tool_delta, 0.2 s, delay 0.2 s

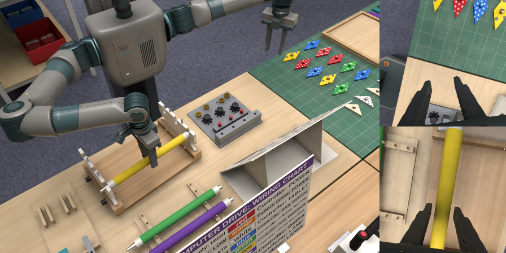R -192 928 647, 0 100 0, -62 0 78, 44. L 304 843 1122, 0 100 0, 86 0 -51, 45. Base. Camera 1902, -4 76 65, 100 6 0

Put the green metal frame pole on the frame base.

R503486438500500500500 L500500500500500500500 B500500500
